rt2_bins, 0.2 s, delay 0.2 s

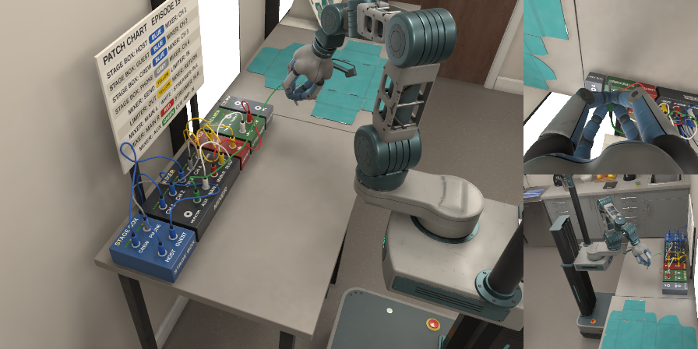R 498 -216 1041, 38 -10 -92, 56 82 13, 7, tips 0 -8 157, 10 0 158, 0 18 156, -19 0 157. Base. Camera 215 845 1758, 24 -69 -68, -94 -35 2

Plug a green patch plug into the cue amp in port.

0 140 122 122 132 116 125 255 128 128 128 128 128 128 128 128 128 128 128 128 128 128 128
